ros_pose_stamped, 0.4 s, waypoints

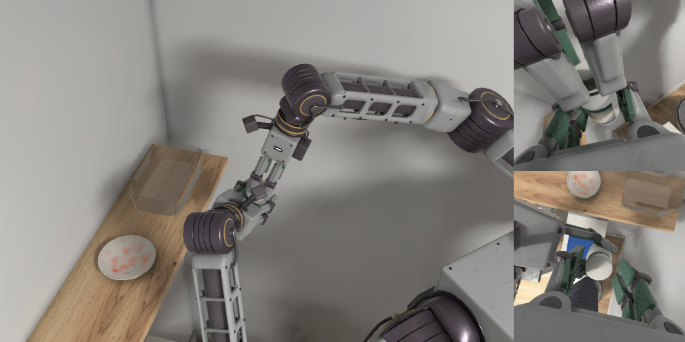R 469 311 224, 19 24 -95, 65 -76 -6, 60. L 479 327 165, 55 -70 -45, -84 -47 -28, 50. Camera -308 763 1054, 65 -36 -67, -49 -87 0
right_pose: {position: {x: 0.4685, y: 0.3113, z: 0.2238}, orientation: {x: -0.929, y: -0.336, z: -0.133, w: 0.083}}
right_gripper: {position: 0.0602}
left_pose: {position: {x: 0.4792, y: 0.3271, z: 0.1649}, orientation: {x: 0.695, y: -0.494, z: 0.500, w: 0.150}}
left_gripper: {position: 0.0499}

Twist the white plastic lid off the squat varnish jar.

right_pose: {position: {x: 0.4619, y: 0.3027, z: 0.2577}, orientation: {x: -0.926, y: -0.335, z: -0.145, w: 0.094}}
left_pose: {position: {x: 0.4786, y: 0.3369, z: 0.1629}, orientation: {x: 0.702, y: -0.482, z: 0.502, w: 0.148}}
left_gripper: {position: 0.0402}
